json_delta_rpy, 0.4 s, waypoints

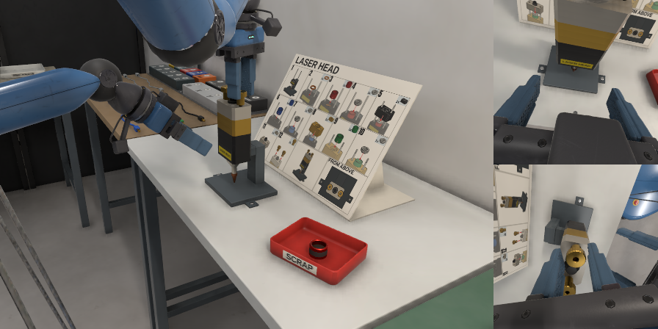R 543 153 243, 0 0 -100, -98 -22 0, 34. L 454 200 144, 76 -13 -64, -17 -98 0, 94. Base. Camera 15 -511 453, 58 71 -40, 77 -63 0

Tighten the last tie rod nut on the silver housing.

{"right": {"position": {"x": 0.3, "y": 0.1, "z": 0.3}, "rotation": {"roll": 0.0, "pitch": 0.1, "yaw": 54.7}}, "base": {"forward": 0.1, "left": 0.1, "turn_left": 0.0}}
